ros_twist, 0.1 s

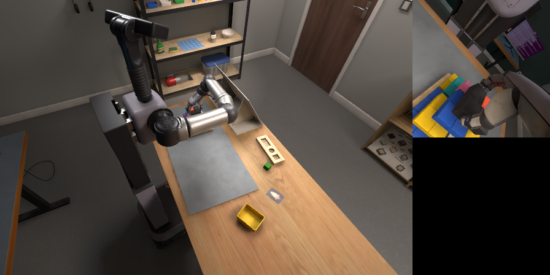R 334 98 967, 1 -2 -100, -98 19 -1, 54, tips 12 6 105, 20 72 106, 5 72 105, -9 37 47. Base. Camera -98 -737 1820, 34 56 -76, 85 -53 -1

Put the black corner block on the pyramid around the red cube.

twist: {linear: {x: -0.012, y: 0.007, z: -0.005}, angular: {x: 0.00, y: 0.00, z: 0.00}}
gripper: {position: 0.039}
thumb: {thumb_x: 0.000, thumb_y: 0.000, thumb_z: 0.000}
index: {index_x: 0.000, index_y: 0.000, index_z: 0.000}
middle: {middle_x: 0.000, middle_y: 0.000, middle_z: 0.000}
ring: {ring_x: 0.000, ring_y: 0.000, ring_z: 0.000}
cmd_vel: {linear: {x: 0.000, y: 0.000}, angular: {z: 0.00}}
